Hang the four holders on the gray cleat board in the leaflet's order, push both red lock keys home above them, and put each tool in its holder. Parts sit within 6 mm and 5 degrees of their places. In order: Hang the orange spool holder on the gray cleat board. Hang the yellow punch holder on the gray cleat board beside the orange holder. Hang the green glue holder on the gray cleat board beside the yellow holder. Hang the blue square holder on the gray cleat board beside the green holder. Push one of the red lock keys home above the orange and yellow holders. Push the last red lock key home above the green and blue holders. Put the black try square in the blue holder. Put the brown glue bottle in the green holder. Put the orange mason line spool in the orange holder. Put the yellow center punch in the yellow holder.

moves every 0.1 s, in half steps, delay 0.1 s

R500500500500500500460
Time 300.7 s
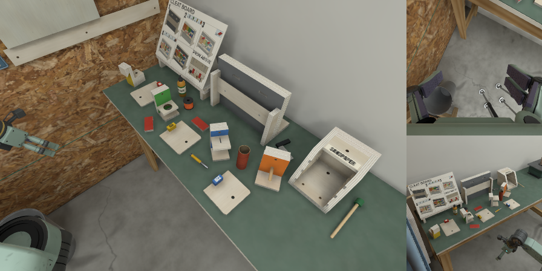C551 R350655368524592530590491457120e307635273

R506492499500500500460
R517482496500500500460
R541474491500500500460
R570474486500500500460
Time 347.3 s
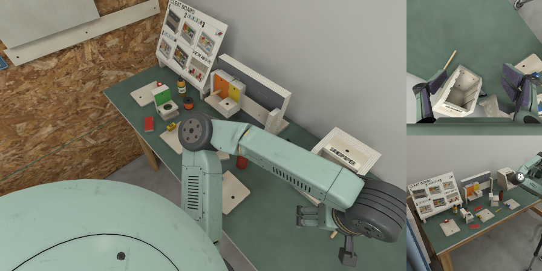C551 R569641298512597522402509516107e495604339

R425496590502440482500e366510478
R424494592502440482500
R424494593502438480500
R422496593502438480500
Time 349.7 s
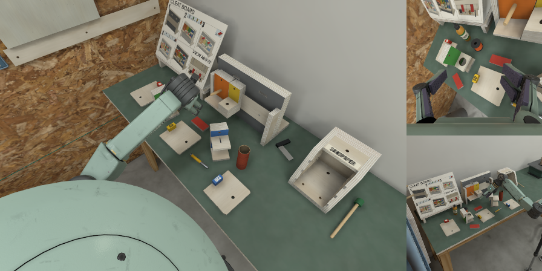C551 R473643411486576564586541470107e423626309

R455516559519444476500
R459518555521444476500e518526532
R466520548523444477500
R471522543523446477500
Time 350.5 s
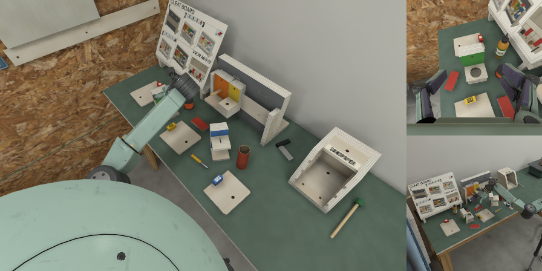C551 R458650429461566564588508546107e430635320

R497510506509480493500
R500508504507486495500
R500504502
hold
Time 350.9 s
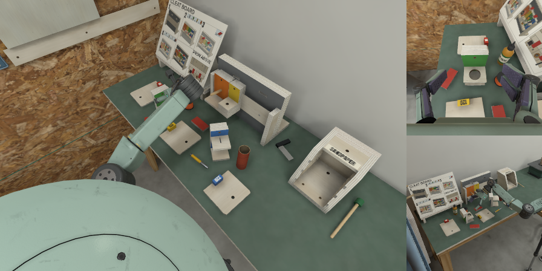C551 R457652430455565562581500558107e432637322

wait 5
R502500502
hold
hold
hold
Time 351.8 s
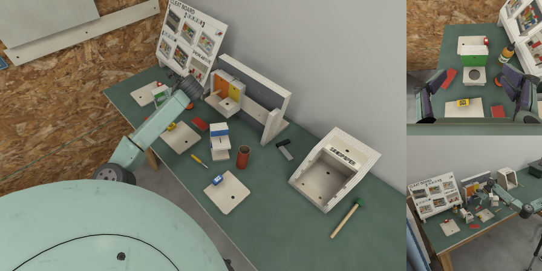C551 R457652430455564562581500558107e432637323

R498512502
R495528505
R493550509
R492562513502498500500
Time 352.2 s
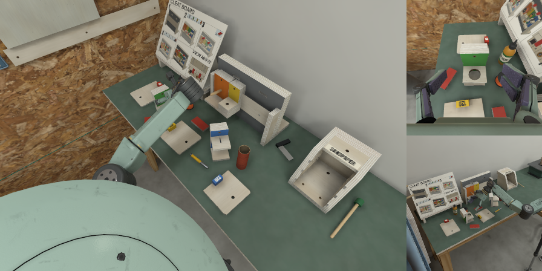C551 R457656431455564562581500558107e432638323

R490572515
R488570519
R481562524
R478552532
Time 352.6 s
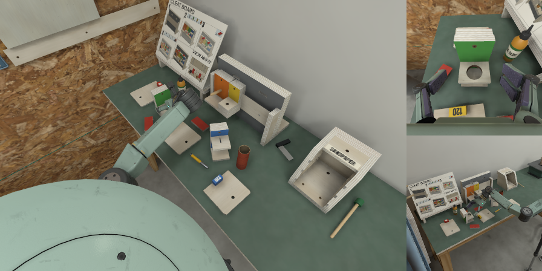C551 R454670435454564562581500559107e432646323

R478542532
R480532528500500500500
R481522522
R486516516
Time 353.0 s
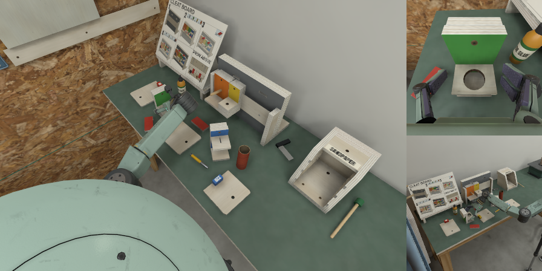C551 R450678441454564562581500559107e434650325

R493510509
hold
hold
R500498498500500500460
hold
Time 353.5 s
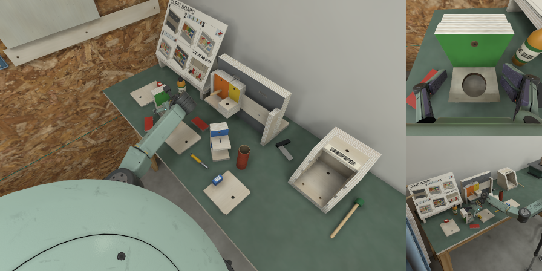C551 R449680443454564562581500559107e435651325

R500500500
hold
hold
hold
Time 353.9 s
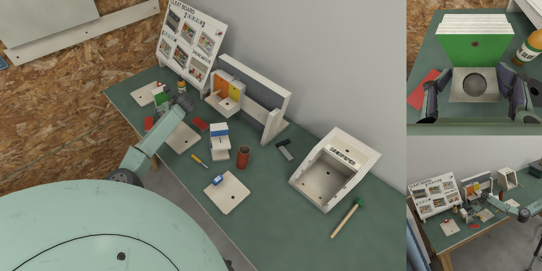C551 R449680443454564562581500559087e434651325

hold
hold
hold
hold
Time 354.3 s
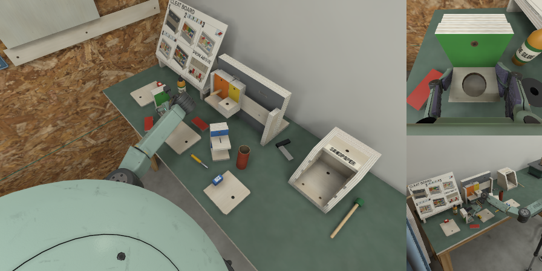C551 R449680443455564562581500559080e434651325

R500498500
R500490500
R500480500
R500466500
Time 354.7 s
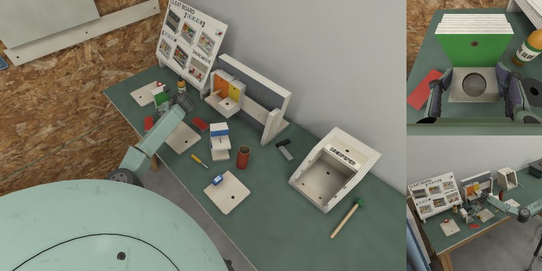C551 R449680443455564562581500559079e435651325

R500462500
R500466500
R500474500
R500486498
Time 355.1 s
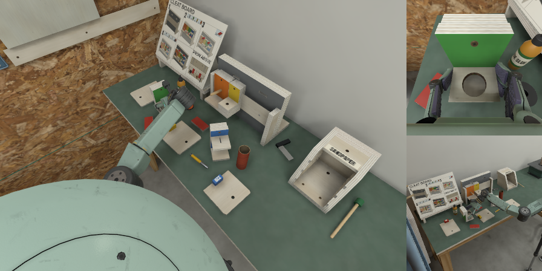C551 R449673443455564562581500559079e435647326

hold
R500498500
hold
R502496498
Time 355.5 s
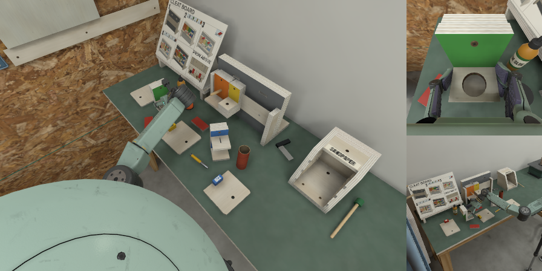C551 R449671442455564562581500559079e435647326

R511488493
R522474485
R537454474500504500500
R552438466500510500500
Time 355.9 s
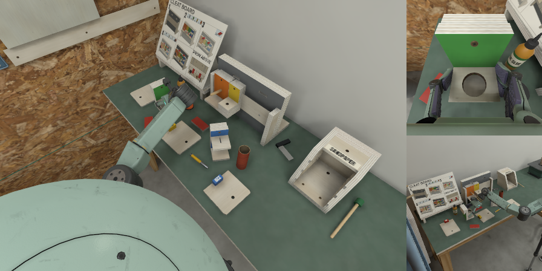C551 R451669441455564562581500559079e435645326

R568424456500522500500
R579418451500534500500
R583416448500542500500
R589416446500548500500
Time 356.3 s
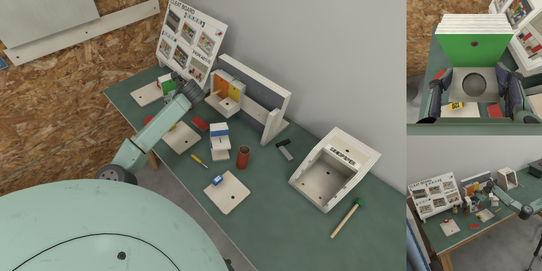C551 R464655433464564568588500547079e432639322

R593420445498550500500
R595426445498550500500
R600428444500554500500
R602436442500556500500
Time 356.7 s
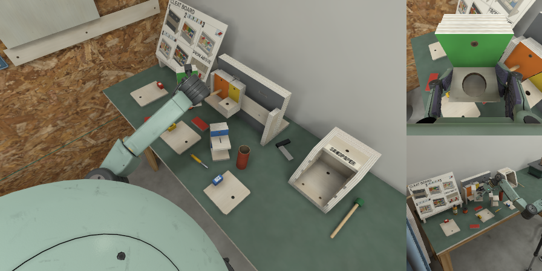C551 R483638421489564576599501514079e429634318

R606450444500560498500
R612464443500564498500
R607492449500564500500
R602518454500564500500
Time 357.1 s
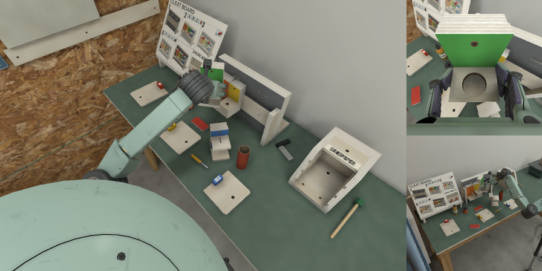C551 R504628409521564574596500473079e428634318

R591554465500562498500
R573580479498554498500
R554594490498542498500
R534588498500530500500
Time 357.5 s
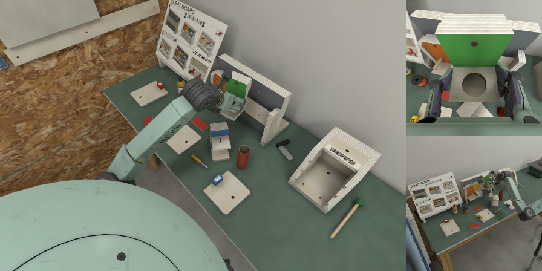C551 R523637402549565559576501436079e430646321

R518568500500520500500
R510544501500510500500
R502524500500504500500
R500510500
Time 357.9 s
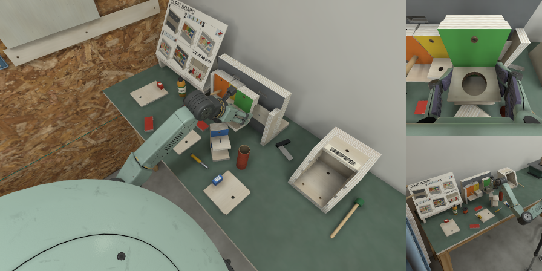C551 R528651402557565550565501424080e432657322

hold
hold
hold
R503488504
R509478509
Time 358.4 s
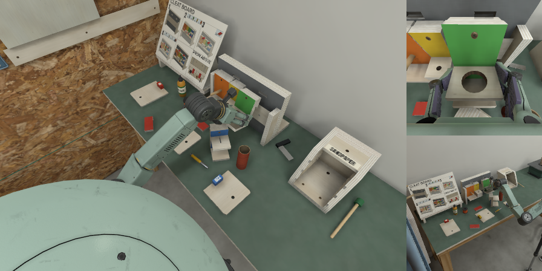C551 R528653402558565550565501424079e432658321

R518478518500500498500
R525492523
R523500523
R518502516
